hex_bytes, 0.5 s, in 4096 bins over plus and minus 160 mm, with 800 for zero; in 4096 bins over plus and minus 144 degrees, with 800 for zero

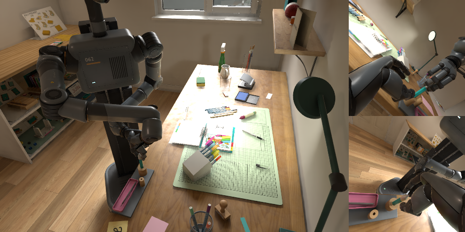R -186 733 716, 1 100 0, -65 1 76, 26, tips 17 26 123, 25 68 125, 6 68 124, -13 40 67. L -210 770 821, 21 0 -98, -98 0 -21, 40, tips 17 -18 124, 26 -75 124, 6 -75 124, -13 -40 66. Base. Camera 863, -3 59 81, 100 5 0

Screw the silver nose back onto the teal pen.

7FE8007FC8028037FFD3F7FF82C8007F17AD7FA8007B8801800800800800800800800800800952800800800800800800800800800800800800800800800
